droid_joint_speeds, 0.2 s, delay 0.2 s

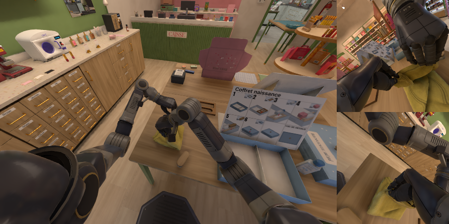R joints -7 45 -42 95 41 -95 -18, 396 105 124, 5 -13 -99, 16 98 -12, 0, tips 14 41 125, 22 51 126, 2 49 125, -12 47 122, -28 49 109. L joints 21 47 -23 64 79 -102 -72, 520 98 125, -8 -37 -92, 1 93 -37, 0, tips 14 -40 124, 22 -51 126, 2 -48 125, -13 -47 122, -28 -49 109. Torso joints 580. Base. Head 14 48. Camera 111 20 620, 65 17 -74, 25 -97 0

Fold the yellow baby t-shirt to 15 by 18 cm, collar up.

[-0.19, 0.02, -0.05, -0.29, -0.09, 0.20, 0.03, 1.00, 0.000, 0.000, 0.000, 0.000, 0.000, 0.000, 0.000, 0.000, 0.000, 0.000, 0.000, 0.000, 0.000, 0.000, 0.000, 0.09, -0.03, 0.01, -0.17, -0.01, -0.05, -0.26, 1.00, 0.000, 0.000, 0.000, 0.000, 0.000, 0.000, 0.000, 0.000, 0.000, 0.000, 0.000, 0.000, 0.000, 0.000, 0.000, 0.000, 0.000, 0.000, 0.00, 0.00, 0.00]
